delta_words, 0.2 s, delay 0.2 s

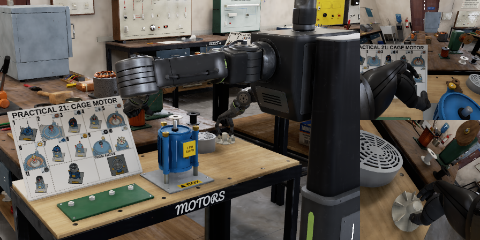R 194 614 1972, 0 100 1, -81 0 58, 40, tips 12 13 104, 20 66 105, 5 66 105, -8 34 56, -18 33 50. L -126 406 1522, 37 76 53, 81 0 -58, 22, tips 14 -15 91, 13 -64 91, 5 -37 62, -9 -33 55, -18 -33 50. Base. Camera 1412, 0 27 96, 100 1 0

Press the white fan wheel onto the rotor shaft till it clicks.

R down 4 tipaway 0 close 7t500505500i500495500m500495500r500500500l500500499 L right 0 close 1t500500500i500500500m500500499r500500500l501500499 B500500500
